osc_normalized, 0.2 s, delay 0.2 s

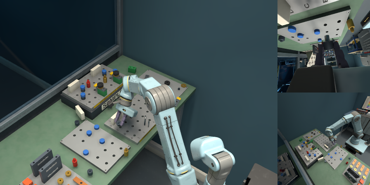R 520 -138 987, 0 56 -83, -100 1 0, 24. Base. Camera -138 662 2070, 42 -63 -66, -81 -59 4

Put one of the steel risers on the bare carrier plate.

[0.080, -0.242, -0.096, 0.274, -0.001, 0.010, 0.61, 0.000, 0.000, 0.000]
